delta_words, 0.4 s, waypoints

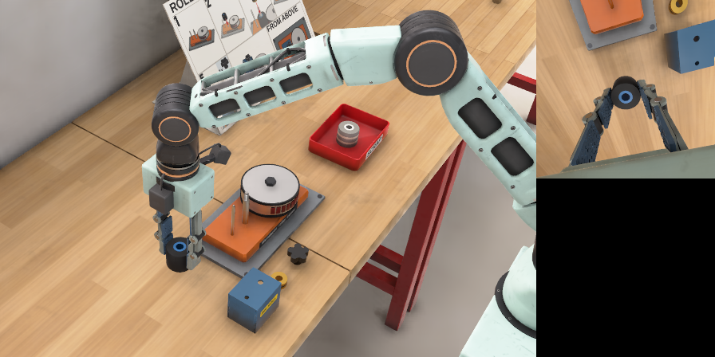R -86 928 831, 0 100 0, 83 0 -56, 44. Base. Camera 1890, 4 67 74, 100 -7 0

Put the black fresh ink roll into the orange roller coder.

R right 57 up 54 away 72 tipaway 0 close 10
